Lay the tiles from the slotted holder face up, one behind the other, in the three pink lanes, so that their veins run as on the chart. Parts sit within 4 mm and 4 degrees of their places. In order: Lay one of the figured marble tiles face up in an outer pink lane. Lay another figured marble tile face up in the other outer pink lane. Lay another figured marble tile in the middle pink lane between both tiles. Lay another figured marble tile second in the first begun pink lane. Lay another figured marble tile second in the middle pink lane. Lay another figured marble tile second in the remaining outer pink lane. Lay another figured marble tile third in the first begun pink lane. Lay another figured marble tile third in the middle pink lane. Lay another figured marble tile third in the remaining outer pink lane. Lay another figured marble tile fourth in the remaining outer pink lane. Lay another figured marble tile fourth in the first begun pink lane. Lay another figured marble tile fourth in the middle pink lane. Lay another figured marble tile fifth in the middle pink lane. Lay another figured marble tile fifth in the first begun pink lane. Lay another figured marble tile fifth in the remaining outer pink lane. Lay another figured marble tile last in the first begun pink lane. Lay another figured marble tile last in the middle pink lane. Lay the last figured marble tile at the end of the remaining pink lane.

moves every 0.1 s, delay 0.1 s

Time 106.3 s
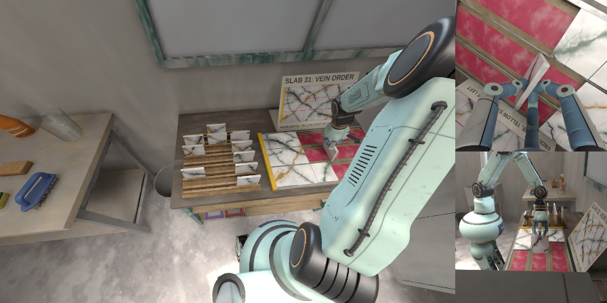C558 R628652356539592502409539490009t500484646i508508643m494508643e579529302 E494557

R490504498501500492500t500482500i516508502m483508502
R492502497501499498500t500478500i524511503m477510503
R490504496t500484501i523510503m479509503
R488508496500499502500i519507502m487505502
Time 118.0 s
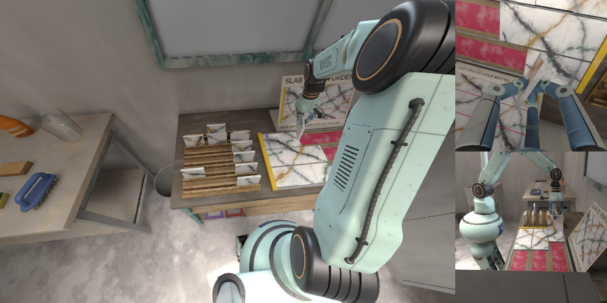C558 R597634376520598502403519515005t500486647i506507644m494507644e568527303 E494557

R560513511497484496500
R556515509497485496500
R545516507498488496500
R532516505499492497500
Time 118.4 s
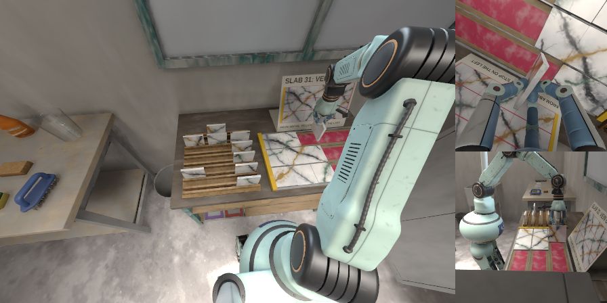C558 R623641380524597502403524492005t500486647i506507644m494507644e578536309 E494557

R517514503500495498500
R506511501
R501505501
R500501500
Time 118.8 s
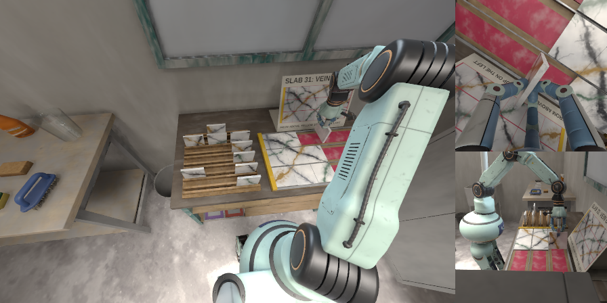C558 R626645381525597503404526489005t500486647i506507644m494507644e581539311 E494557

hold
hold
R500504500503500495500
R499508501506501491500
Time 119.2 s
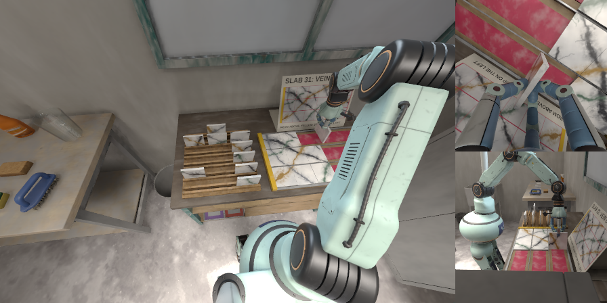C558 R626646381528596505405529489005t500486647i506507644m494507644e580538311 E494557

R499509500505501494500
R500507499
R501505497
R501503496
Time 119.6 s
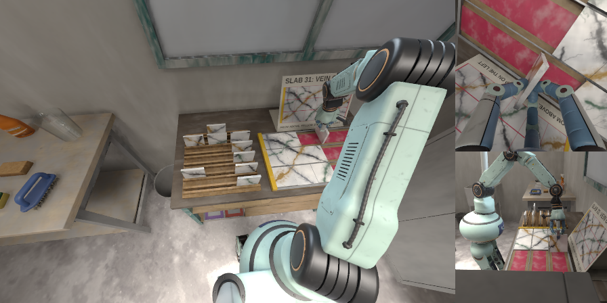C558 R626649381533594508406534491005t500486647i506507644m494507644e579538311 E494557

R501503500496500499500
R500505505492500499500t500512494i493494495m506493495
R497506505494500496500t500504499i498498499m502497499
R495504502499500493500t500499500i501500500m499501500
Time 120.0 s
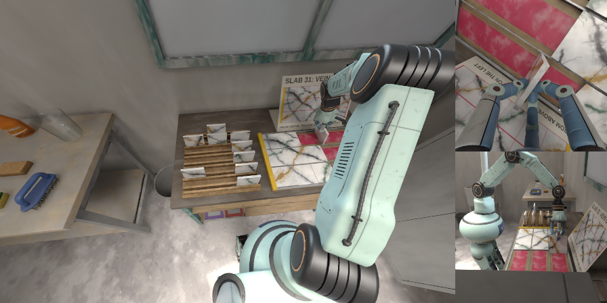C558 R626651382537593501408537489006t500485648i507507644m494507644e579542314 E494557

R491505500501500489500t500497500i503501500m497502500
R489505499501500487500t500495499i504502500m495503500
R489504499t500483498i517508501m484507501
R491503499501499500500t500478499i528513502m477510502
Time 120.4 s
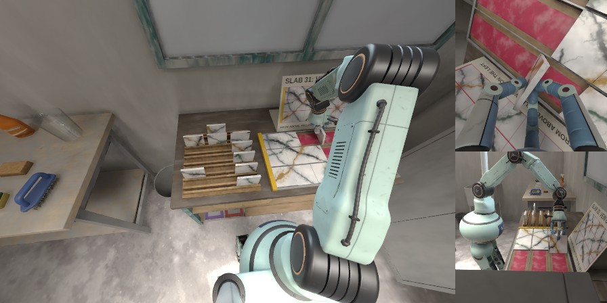C558 R623652381549587503413549489019t500478647i512510644m488510644e574542315 E494557

R490505498501500504500t500483499i528512501m480509502
R489507497501500504500t500492500i516507501m485506501
R489512498501499504500i504501500m490503500
R491517499501500504500i498499500m492501500
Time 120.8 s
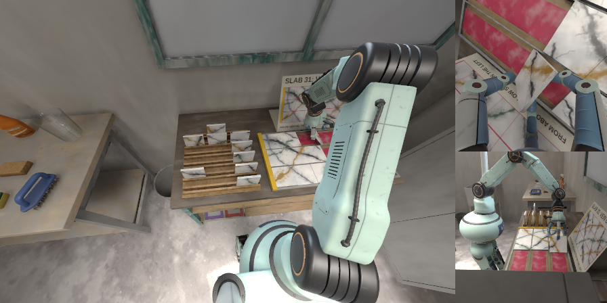C558 R617657380543590505411544490064t500462647i536521646m466520646e573541316 E494557

R494519500500500503500i497498500
R495519500t500501500i497498501
R496516500i497497501m500499501
R497513500m502499501
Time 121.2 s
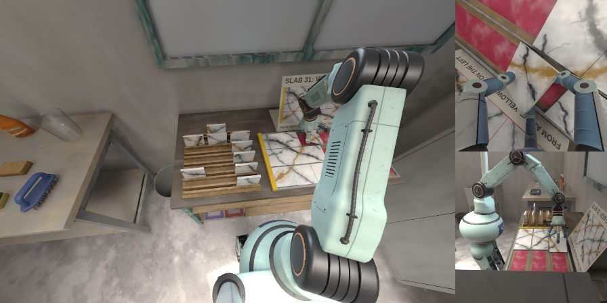C558 R615664380542591504410542489064t500462647i534520647m463520646e573545318 E494557

R496509499m503499500
R494505499m503499500
R494502499m503499500
R494500499m503499500
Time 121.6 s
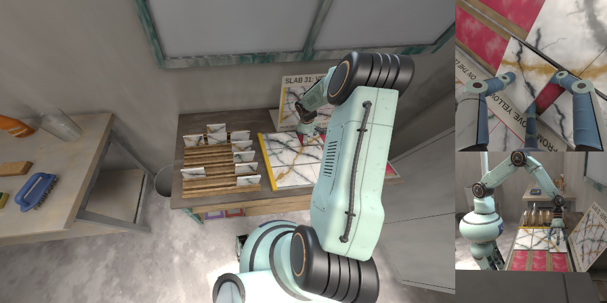C558 R613667380542591505410542489061t500462647i532519647m466520647e572547319 E494557

R494500499i500499499
R494500499m502498499
R494499499
R494499499m500499500
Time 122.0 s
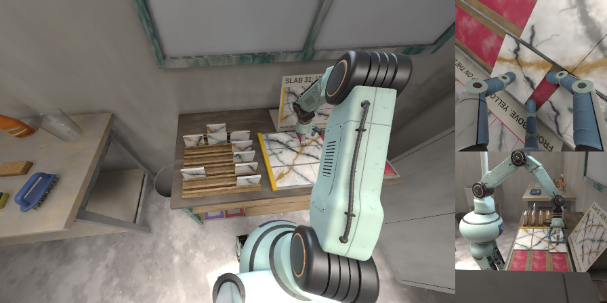C558 R610667379542591505410542489058t500462647i532518646m468518646e571546319 E494557

R496496500i501501500
R500492500500500501500m499501500
R508490500499500507500
R516490501498500513500
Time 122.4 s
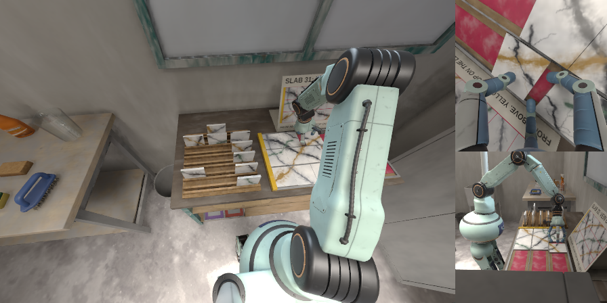C558 R611664379538592504408538489059t500462647i533519646m467519646e572544318 E494557

R525494502497500520500
R531499503497500526500
R534501504498500528500
R535500504498500528500
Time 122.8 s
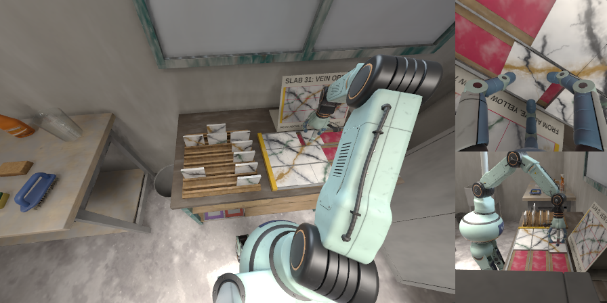C558 R622663381504600499401504488060t500462647i533519646m467519646e588550317 E494557

R530503504498500524500
R524506503499500519500
R512509501499500511500
R502509500
